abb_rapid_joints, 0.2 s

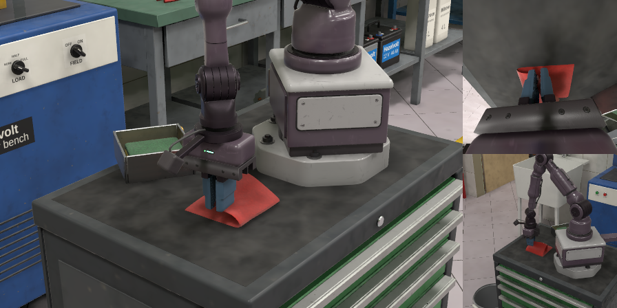R joints -37 44 11 131 -53 10 42, 192 211 902, 0 0 -100, 82 -57 0, 8. Camera 262 1233 1426, -8 -91 -40, -100 9 -1
MoveAbsJ [-36.8,43.8,11.5,130.5,-52.7,10.0,42.3], vmax, fine, tool0;
g_MoveTo 7.7;

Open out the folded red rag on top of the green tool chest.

MoveAbsJ [-34.0,39.4,17.4,132.2,-49.2,14.6,40.8], vmax, fine, tool0;
g_MoveTo 4.7;
